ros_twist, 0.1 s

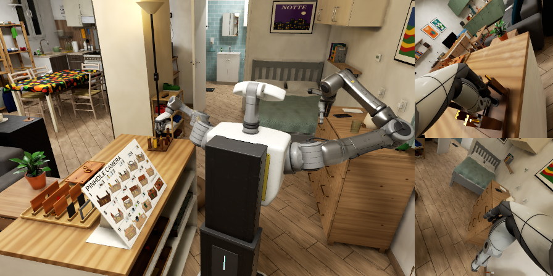R 546 -238 327, 0 0 -100, 100 0 0, 104, tips 9 -10 133, 25 112 135, 7 113 135, -11 113 131. L 486 774 71, -9 -2 -100, 86 -51 -6, 4, tips 17 -38 133, 25 -59 135, 7 -58 135, -11 -47 60. Base. Camera -877 -262 808, 81 40 -42, 44 -90 0

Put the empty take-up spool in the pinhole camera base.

right_twist: {linear: {x: 0.000, y: 0.000, z: 0.000}, angular: {x: 0.00, y: 0.00, z: 0.00}}
right_gripper: {position: 0.104}
right_thumb: {thumb_x: 0.000, thumb_y: 0.000, thumb_z: 0.000}
right_index: {index_x: 0.000, index_y: 0.000, index_z: 0.000}
right_middle: {middle_x: 0.000, middle_y: 0.000, middle_z: 0.000}
right_ring: {ring_x: 0.000, ring_y: 0.000, ring_z: 0.000}
left_twist: {linear: {x: 0.000, y: 0.000, z: 0.000}, angular: {x: 0.00, y: 0.00, z: 0.00}}
left_gripper: {position: 0.000}
left_thumb: {thumb_x: 0.020, thumb_y: 0.050, thumb_z: 0.019}
left_index: {index_x: 0.002, index_y: -0.041, index_z: 0.020}
left_middle: {middle_x: 0.002, middle_y: -0.020, middle_z: 0.009}
left_ring: {ring_x: 0.000, ring_y: 0.000, ring_z: 0.000}
cmd_vel: {linear: {x: 0.000, y: 0.000}, angular: {z: 0.00}}
